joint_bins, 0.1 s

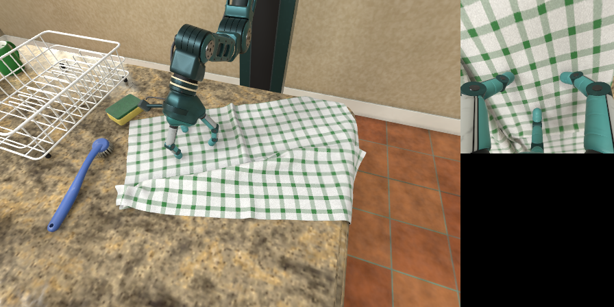R joints -1 38 81 -9 -80 -168, 634 -10 16, 0 0 -100, -97 23 0, 87, tips 0 -52 153, 45 26 153, -45 26 153. Torso joints 675. Camera 988 247 498, -57 -24 -79, -34 94 -4

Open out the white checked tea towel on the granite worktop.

125 122 140 125 122 132 153 128 128 128 128 128 128 128 128 128 128
